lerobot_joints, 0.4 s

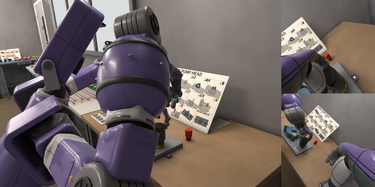R joints 143 86 -54 123 -66 100 -159, 332 -300 322, 0 0 -100, 91 42 0, 52, tips 15 13 124, 23 80 125, 6 81 125, -10 40 66. L joints 137 18 -98 116 66 -86 100, 475 -40 115, 0 0 -100, -100 0 0, 49, tips 15 -13 124, 24 -77 125, 6 -77 125, -10 -43 56. Torso joints 358. Base. Camera 56 -718 517, 43 85 -30, 88 -47 -7
{"right_j1.pos": 142.6, "right_j2.pos": 86.5, "right_j3.pos": -53.8, "right_j4.pos": 123.0, "right_j5.pos": -66.1, "right_j6.pos": 99.9, "right_j7.pos": -159.1, "right_grip.pos": 54, "right_thumb_x.pos": 15.1, "right_thumb_y.pos": 13.2, "right_thumb_z.pos": 124.4, "right_index_x.pos": 23.1, "right_index_y.pos": 80.3, "right_index_z.pos": 125.4, "right_middle_x.pos": 5.7, "right_middle_y.pos": 80.6, "right_middle_z.pos": 125.5, "right_ring_x.pos": -9.8, "right_ring_y.pos": 40.3, "right_ring_z.pos": 65.8, "left_j1.pos": 137.1, "left_j2.pos": 18.1, "left_j3.pos": -97.9, "left_j4.pos": 116.3, "left_j5.pos": 65.5, "left_j6.pos": -86.5, "left_j7.pos": 100.2, "left_grip.pos": 51, "left_thumb_x.pos": 15.1, "left_thumb_y.pos": -12.8, "left_thumb_z.pos": 124.3, "left_index_x.pos": 23.8, "left_index_y.pos": -77.1, "left_index_z.pos": 125.3, "left_middle_x.pos": 6.5, "left_middle_y.pos": -77.4, "left_middle_z.pos": 125.4, "left_ring_x.pos": -9.9, "left_ring_y.pos": -43.0, "left_ring_z.pos": 55.7, "t1.pos": 358.3, "forward.pos": 0.0, "left.pos": 0.0, "turn_left.pos": 0.0}

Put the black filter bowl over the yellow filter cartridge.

{"right_j1.pos": 142.6, "right_j2.pos": 86.4, "right_j3.pos": -53.8, "right_j4.pos": 123.0, "right_j5.pos": -66.1, "right_j6.pos": 99.9, "right_j7.pos": -159.1, "right_grip.pos": 55, "right_thumb_x.pos": 15.4, "right_thumb_y.pos": 12.4, "right_thumb_z.pos": 124.5, "right_index_x.pos": 23.2, "right_index_y.pos": 80.4, "right_index_z.pos": 125.4, "right_middle_x.pos": 5.8, "right_middle_y.pos": 80.7, "right_middle_z.pos": 125.4, "right_ring_x.pos": -9.8, "right_ring_y.pos": 40.7, "right_ring_z.pos": 65.3, "left_j1.pos": 136.0, "left_j2.pos": 17.8, "left_j3.pos": -98.7, "left_j4.pos": 116.5, "left_j5.pos": 64.0, "left_j6.pos": -86.2, "left_j7.pos": 101.1, "left_grip.pos": 36, "left_thumb_x.pos": 17.0, "left_thumb_y.pos": -42.6, "left_thumb_z.pos": 118.0, "left_index_x.pos": 22.5, "left_index_y.pos": -62.5, "left_index_z.pos": 122.6, "left_middle_x.pos": 6.1, "left_middle_y.pos": -60.6, "left_middle_z.pos": 120.6, "left_ring_x.pos": -9.9, "left_ring_y.pos": -42.7, "left_ring_z.pos": 56.0, "t1.pos": 358.3, "forward.pos": 0.0, "left.pos": 0.0, "turn_left.pos": 0.0}
